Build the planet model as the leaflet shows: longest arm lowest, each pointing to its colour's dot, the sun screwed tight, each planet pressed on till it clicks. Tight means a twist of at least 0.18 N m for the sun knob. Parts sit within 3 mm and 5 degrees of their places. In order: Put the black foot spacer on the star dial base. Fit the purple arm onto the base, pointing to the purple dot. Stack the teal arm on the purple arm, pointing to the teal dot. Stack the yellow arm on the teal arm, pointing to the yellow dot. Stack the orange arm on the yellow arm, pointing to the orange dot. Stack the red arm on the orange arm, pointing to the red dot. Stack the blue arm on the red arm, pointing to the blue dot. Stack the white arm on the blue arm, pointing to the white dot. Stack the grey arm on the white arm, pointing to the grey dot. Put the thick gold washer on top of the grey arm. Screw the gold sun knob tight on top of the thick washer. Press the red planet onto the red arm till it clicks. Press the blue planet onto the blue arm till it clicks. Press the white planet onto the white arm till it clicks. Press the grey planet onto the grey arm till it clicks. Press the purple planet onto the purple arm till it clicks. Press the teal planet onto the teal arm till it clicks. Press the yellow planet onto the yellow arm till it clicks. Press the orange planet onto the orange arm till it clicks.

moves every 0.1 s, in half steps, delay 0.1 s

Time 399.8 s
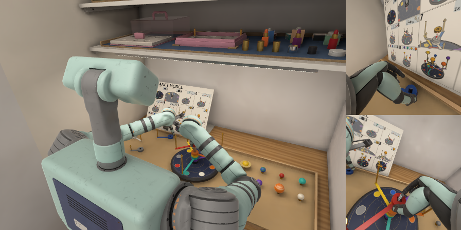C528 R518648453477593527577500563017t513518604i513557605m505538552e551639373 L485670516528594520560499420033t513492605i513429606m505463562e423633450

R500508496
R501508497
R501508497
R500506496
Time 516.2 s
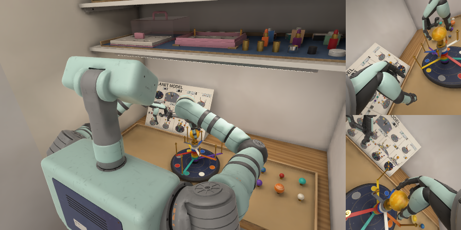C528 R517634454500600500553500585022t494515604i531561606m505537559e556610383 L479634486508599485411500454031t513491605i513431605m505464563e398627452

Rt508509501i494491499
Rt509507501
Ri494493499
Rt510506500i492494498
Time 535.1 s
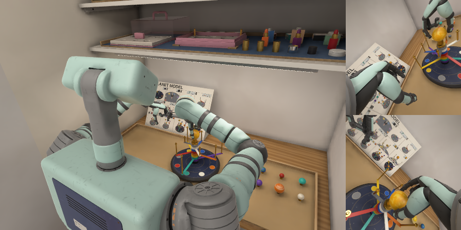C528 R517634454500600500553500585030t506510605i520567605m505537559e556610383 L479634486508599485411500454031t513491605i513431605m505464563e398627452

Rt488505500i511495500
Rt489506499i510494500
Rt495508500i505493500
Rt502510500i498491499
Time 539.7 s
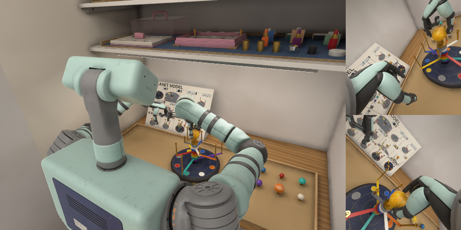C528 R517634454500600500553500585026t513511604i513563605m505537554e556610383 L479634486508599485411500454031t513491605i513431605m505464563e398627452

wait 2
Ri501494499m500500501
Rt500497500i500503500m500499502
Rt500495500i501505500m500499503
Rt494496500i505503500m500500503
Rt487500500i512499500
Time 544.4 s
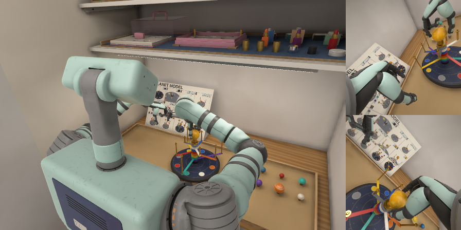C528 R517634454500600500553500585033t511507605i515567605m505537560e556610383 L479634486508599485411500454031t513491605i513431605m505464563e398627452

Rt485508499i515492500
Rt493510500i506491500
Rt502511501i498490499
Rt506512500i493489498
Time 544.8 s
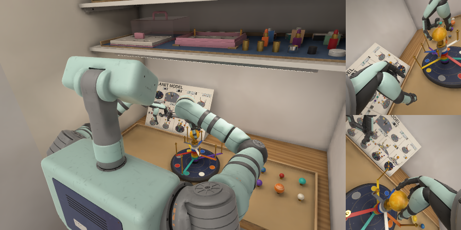C528 R517634454500600500553500585020t494515604i531559605m505537560e556610383 L479634486508599485411500454031t513491605i513431605m505464563e398627452

Rt508507501
Rt508506500i494493498
Rt509505500i493494498
Rt510505500i492494498
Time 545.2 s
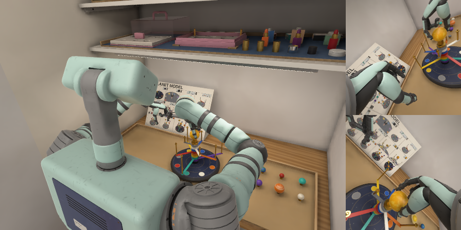C528 R517634454500600500553500585018t497517605i528558605m505537560e556610383 L479634486508599485411500454031t513491605i513431605m505464563e398627452

Rt512505499i491494498
Rt513506499i491493498
Rt513507499i491493498
Rt511509499i492491499
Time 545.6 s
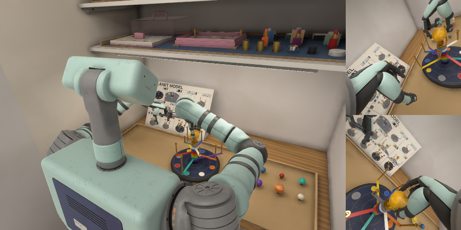C528 R517634454500600500553500585024t506512605i520562605m505537560e556610383 L479634486508599485411500454031t513491605i513431605m505464563e398627452

R500498496t509510499
Rt504499500i496501500
Rt502496500i498503500
Rt501495500i499504500
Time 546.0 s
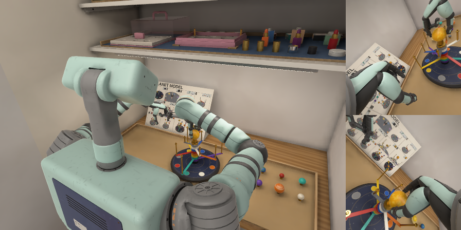C528 R517634454500600500553500585027t514511605i512565606m505537560e556610383 L479634486508599485411500454031t513491605i513431605m505464563e398627452

Rt496496500i504503500
Rt488499500i512500500
Rt482504500i518496500
Rt482507499i517493500
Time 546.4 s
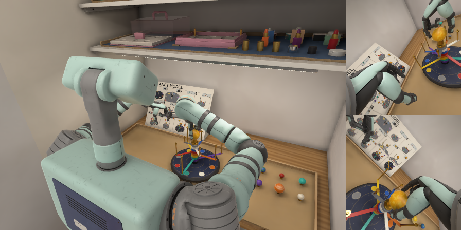C528 R517634454500600500553500585032t507507605i519567606m505537560e556610383 L479634486508599485411500454031t513491605i513431605m505464563e398627452

Rt490509499i510492499
Rt499511500i501490499
Rt506512500i495488498
Rt508509501i493490499
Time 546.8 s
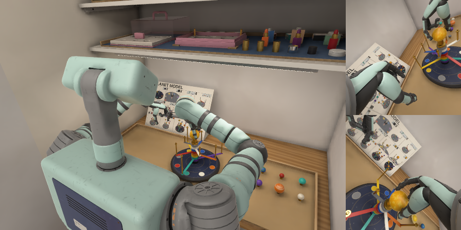C528 R517634454500600500553500585018t495517605i531558605m505537560e556610383 L479634486508599485411500454031t513491605i513431605m505464563e398627452

Rt508506501
Rt508505500i493493498
Rt510505500i493494498
Rt511505500i491494498
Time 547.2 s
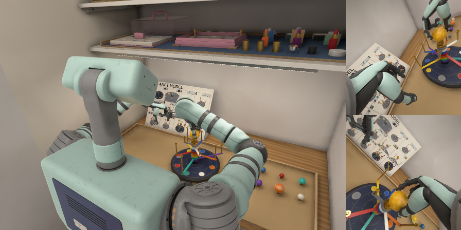C528 R517634454500600500553500585019t498516605i528558606m505537560e556610383 L479634486508599485411500454031t513491605i513431605m505464563e398627452

Rt512506499i490494498
Rt512507499i490493498
Rt512508499i492492498
Rt510509498i494491498
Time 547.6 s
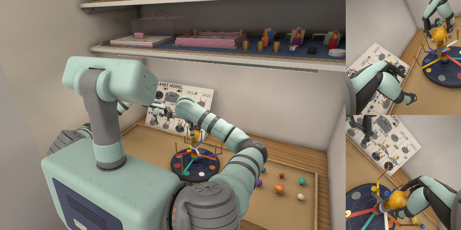C528 R517634454500600500553500585025t508512605i517563606m505537560e556610383 L479634486508599485411500454031t513491605i513431605m505464563e398627452

Rt505499500i495500500
Rt503497500i497502500
Rt501495500i498504500
Rt498496500i501503500
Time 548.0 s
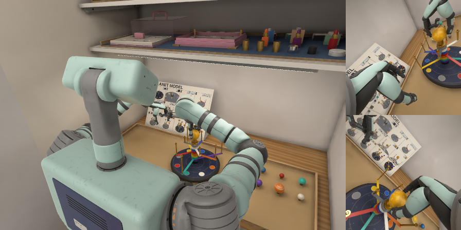C528 R517634454500600500553500585028t514510605i511565605m505537560e556610383 L479634486508599485411500454031t513491605i513431605m505464563e398627452

Rt491498500i508502500
Rt484502500i516498500
Rt481506499i519494500
Rt486508499i513492500
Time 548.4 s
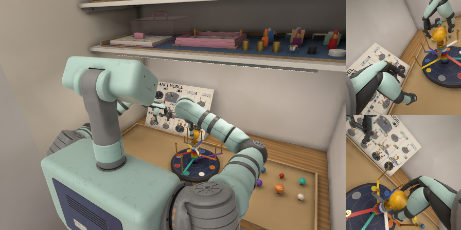C528 R517634454500600500553500585031t503508605i522567606m505537560e556610383 L479634486508599485411500454031t513491605i513431605m505464563e398627452

Rt495510500i504491499
Rt503512501i497489499
Rt507512501i494489498
Rt508507501
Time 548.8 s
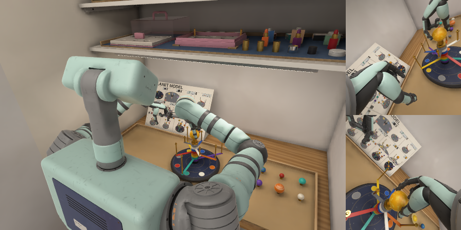C528 R517634454500600500553500585017t495517605i530558605m505537560e556610383 L479634486508599485411500454031t513491605i513431605m505464563e398627452

Rt508506500i494493498
Rt510505500i493493498
Rt511505500i492494498
Rt513505499i491494498
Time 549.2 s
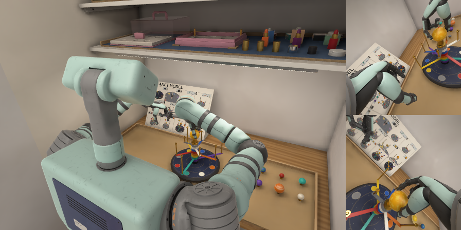C528 R517634454500600500553500585019t498516605i527559605m505537560e556610383 L479634486508599485411500454031t513491605i513431605m505464563e398627452

Rt513506499i490493498
Rt513507499i491492498
Rt511509499i492491499
Rt509510499
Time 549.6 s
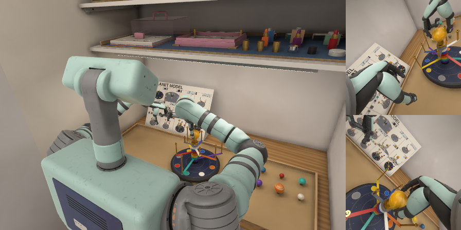C528 R517634454500600500553500585026t509512605i516563605m505537560e556610383 L479634486508599485411500454031t513491605i513431605m505464563e398627452

Rt504499500i496501500
Rt502495500i498504500
hold
Rt494496500i505502500
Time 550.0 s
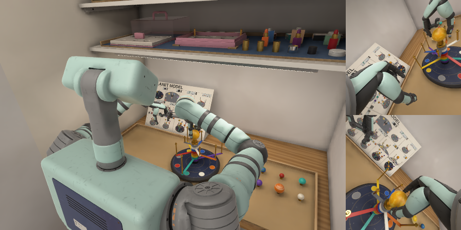C528 R517634454500600500553500585029t514509605i511566606m505537560e556610383 L479634486508599485411500454031t513491605i513431605m505464563e398627452

Rt486500500i513499500
Rt481505499i519495499
Rt483507499i517493500
Rt492509499i508492499
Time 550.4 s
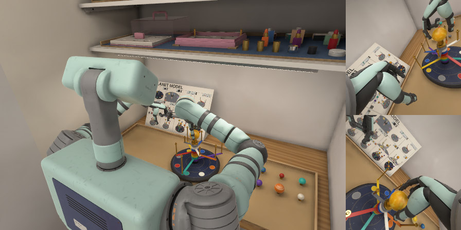C528 R517634454500600500553500585029t499509605i526565606m505537560e556610383 L479634486508599485411500454031t513491605i513431605m505464563e398627452

Rt501511500i500490499
Rt506513501i494488498
Rt508508501i494491499
Rt508506501
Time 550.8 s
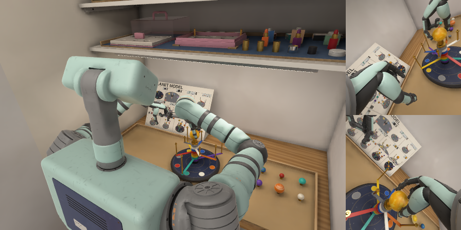C528 R517634454500600500553500585016t496518604i530557605m505537560e556610383 L479634486508599485411500454031t513491605i513431605m505464563e398627452

Rt509505500i493494498
Rt510505500i492494498
Rt512505500i491494498
Rt512506499i490494498
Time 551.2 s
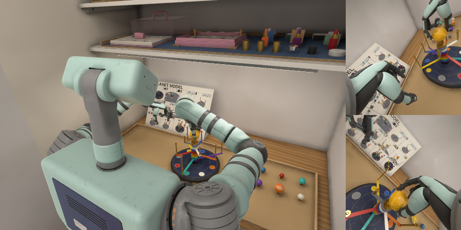C528 R517634454500600500553500585020t500515605i526560605m505537560e556610383 L479634486508599485411500454031t513491605i513431605m505464563e398627452

Rt513507499i491493498
Rt512508498i492492498
Rt510509499i494491499
Rt505499500i496500500
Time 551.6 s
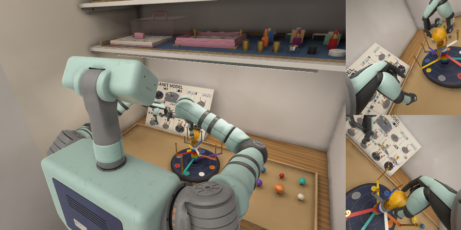C528 R517634454500600500553500585025t511512605i515563605m505537560e556610383 L479634486508599485411500454031t513491605i513431605m505464563e398627452

Rt502496500i497503500
Rt501495500i499504500
Rt497496500i502503500
Rt490498500i510501500
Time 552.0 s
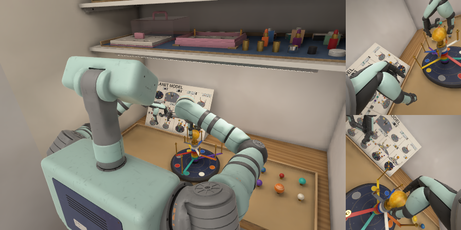C528 R517634454500600500553500585031t514508605i511567605m505537560e556610383 L479634486508599485411500454031t513491605i513431605m505464563e398627452

Rt483503500i517497500
Rt481507499i518493500
Rt488509499i512492499
Rt497510500i503490499
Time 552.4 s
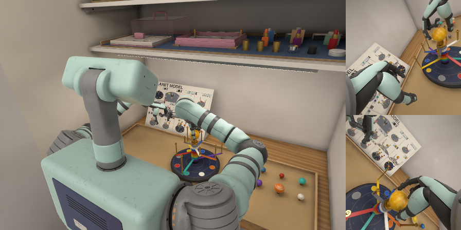C528 R517634454500600500553500585027t497510605i529563606m505537560e556610383 L479634486508599485411500454031t513491605i513431605m505464563e398627452

Rt505512501i496489499
Rt507511501i494489499
Rt508507501i494492499
Rt508506500i493493498
Rt509505500i492494498
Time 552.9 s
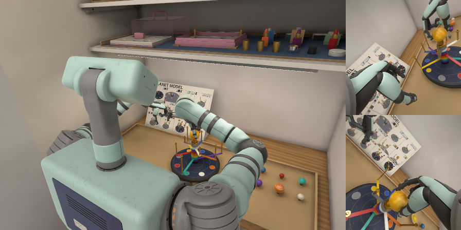C528 R517634454500600500553500585016t496518605i530557606m505537560e556610383 L479634486508599485411500454031t513491605i513431605m505464563e398627452

Rt511505500i491494498
Rt512505499i490494498
Rt513506499i490493498
Rt513508499i491492498
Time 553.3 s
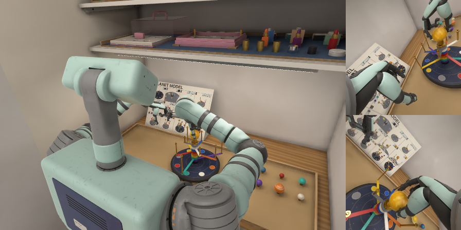C528 R517634454500600500553500585023t502514605i523561606m505537560e556610383 L479634486508599485411500454031t513491605i513431605m505464563e398627452

Rt511509498i493491498
R500498496
Rt503498500i497501500
Rt502495500i499504500
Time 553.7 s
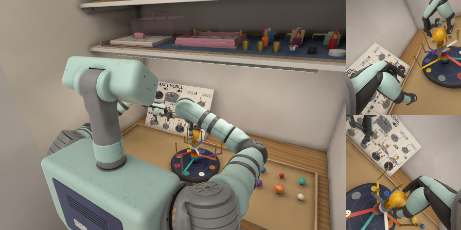C528 R517634454500600500553500585026t514511604i512564605m505537560e556610383 L479634486508599485411500454031t513491605i513431605m505464563e398627452

Rt499495500i500504500
Rt493497500i507502500
Rt484501500i514498500
Rt481506500i519494500
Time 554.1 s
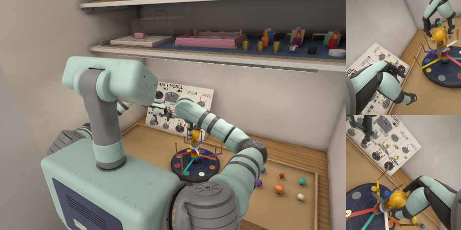C528 R517634454500600500553500585033t513507605i513568605m505537560e556610383 L479634486508599485411500454031t513491605i513431605m505464563e398627452

Rt485508499i515492500
Rt494510500i507491500
Rt502512501i498490499
Rt506512500i494489498
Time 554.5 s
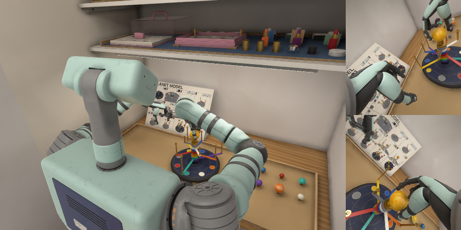C528 R517634454500600500553500585022t494513604i532560605m505537560e556610383 L479634486508599485411500454031t513491605i513431605m505464563e398627452

Rt508508500i494491498
Rt508506500i494493498
Rt509505500i493494498
Rt510505500i492494498
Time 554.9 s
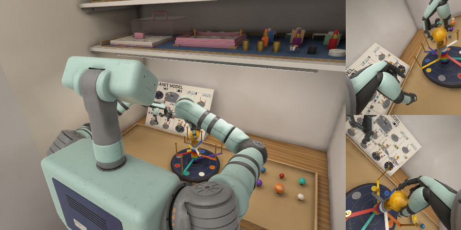C528 R517634454500600500553500585017t497517604i529557605m505537560e556610383 L479634486508599485411500454031t513491605i513431605m505464563e398627452

Rt512505499i491494498
Rt512506499i490493498
Rt512507499i490493498
Rt511508499i492491499
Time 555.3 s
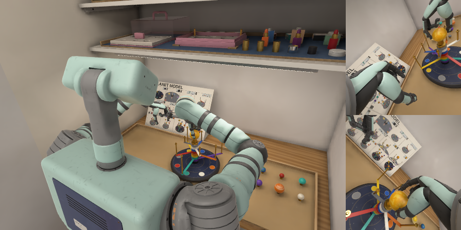C528 R517634454500600500553500585023t505513605i521562605m505537560e556610383 L479634486508599485411500454031t513491605i513431605m505464563e398627452

Rt509509499i495491499
Rt504499500i496501500
Rt502495500i498503500
Rt501494500i499504500
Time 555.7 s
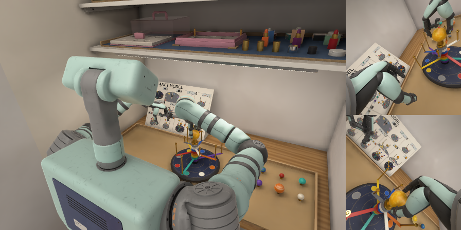C528 R517634454500600500553500585026t514512605i512564606m505537560e556610383 L479634486508599485411500454031t513491605i513431605m505464563e398627452

Rt496496500i504503500
Rt488499500i512500500
Rt481504500i517496500
Rt482507499i517493500
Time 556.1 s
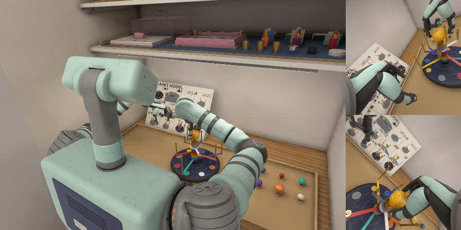C528 R517634454500600500553500585033t511507605i516568606m505537560e556610383 L479634486508599485411500454031t513491605i513431605m505464563e398627452

Rt490509499i510492499
Rt499511500i501490499
Rt505512500i495488498
Rt508509501i493490499
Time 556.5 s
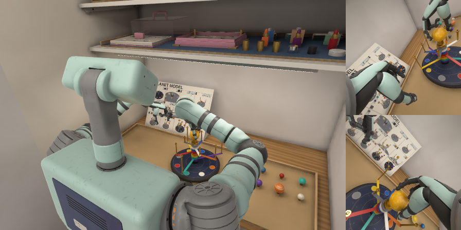C528 R517634454500600500553500585020t494515604i531559605m505537560e556610383 L479634486508599485411500454031t513491605i513431605m505464563e398627452

Rt508506501
Rt509506500i494493498
Rt510505500i493493498
Rt511505500i491494498
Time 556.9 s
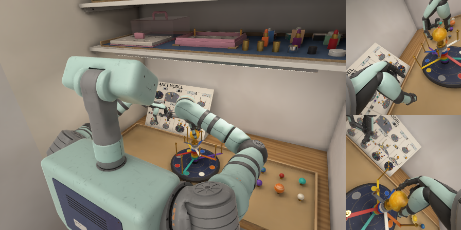C528 R517634454500600500553500585018t497517605i529558606m505537560e556610383 L479634486508599485411500454031t513491605i513431605m505464563e398627452

Rt512506499i490493498
Rt513507499i490492498
Rt512508499i491491498
Rt511509499i493490498
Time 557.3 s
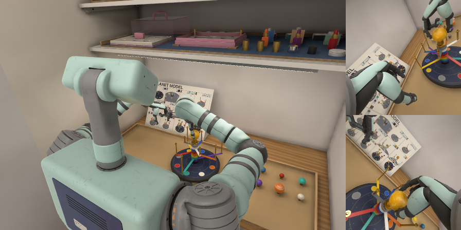C528 R517634454500600500553500585025t505512605i520563606m505537560e556610383 L479634486508599485411500454031t513491605i513431605m505464563e398627452

Rt506500500i495500500
Rt503497500i497502500
Rt501495500i499504500
Rt498496500i501503500
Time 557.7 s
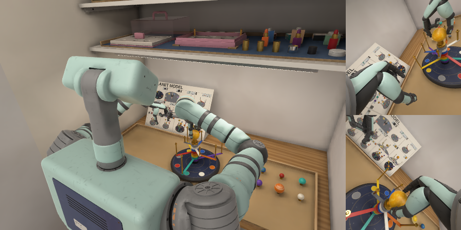C528 R517634454500600500553500585028t514510605i512565606m505537560e556610383 L479634486508599485411500454031t513491605i513431605m505464563e398627452

Rt491498500i508501500
Rt484502500i516497500
Rt481506499i519493500
Rt486508499i513492499
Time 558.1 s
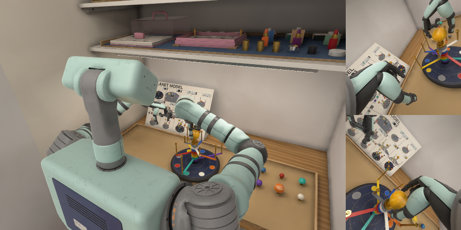C528 R517634454500600500553500585032t507507605i519567606m505537560e556610383 L479634486508599485411500454031t513491605i513431605m505464563e398627452

Rt495510500i504491499
Rt503512501i497489499
Rt507512501i494489499
Rt508507501i495492499
